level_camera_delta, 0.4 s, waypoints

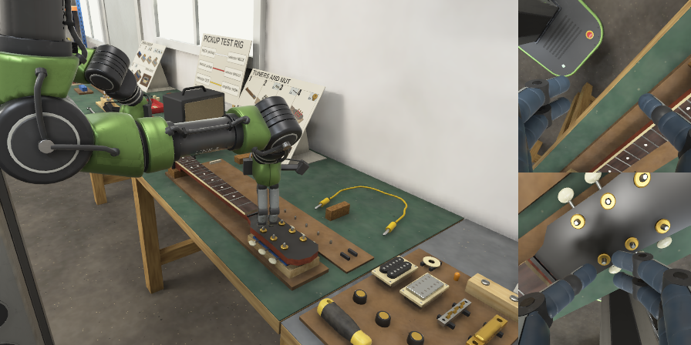R 20 410 672, 0 100 0, 15 0 -99, 15, tips 0 -16 145, 12 15 146, -12 15 147. L -293 355 871, 1 100 0, 34 0 94, 65, tips 0 42 145, 12 -41 147, -12 -41 147. Base. Camera 505, 1 42 91, 100 -2 0

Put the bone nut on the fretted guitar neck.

R509476505500447500504t500499500i500502500m500502500 L500500500500500500501t500500500i500499500m500500500 B500500500
